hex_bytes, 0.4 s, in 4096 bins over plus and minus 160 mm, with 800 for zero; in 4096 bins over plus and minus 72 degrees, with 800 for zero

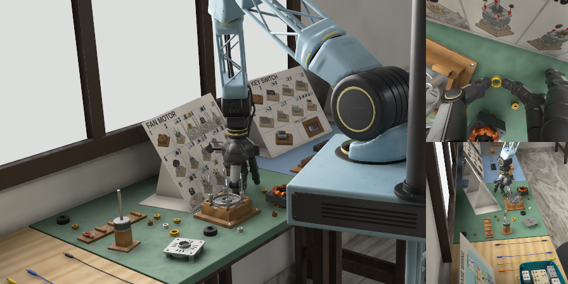R 45 701 1810, 0 100 0, 27 0 96, 19, tips 0 -23 175, 30 105 172, 0 19 177, -30 106 172. Base. Camera 1524, -2 29 96, 100 6 0

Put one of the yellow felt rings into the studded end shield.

8007FF7CE800800800F8C8008008008007AA823800800800800800800800800800
